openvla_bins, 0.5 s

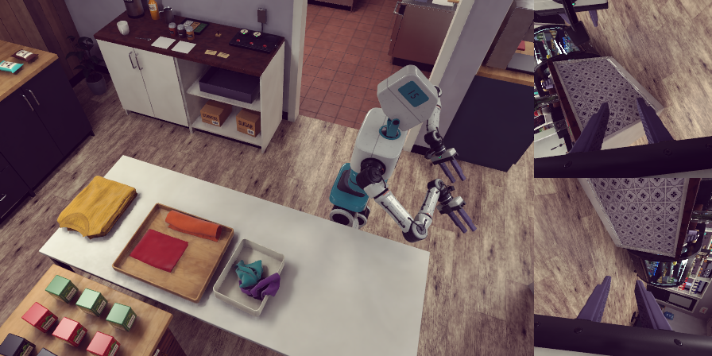R 977 248 1790, 59 81 -6, 31 -30 -90, 45. L 1003 6 1942, 55 84 5, -38 20 91, 51. Base. Camera 1721, -1 -64 -77

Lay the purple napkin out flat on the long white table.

128 128 127 128 128 128 89 128 129 127 128 128 128 102 132 128 92
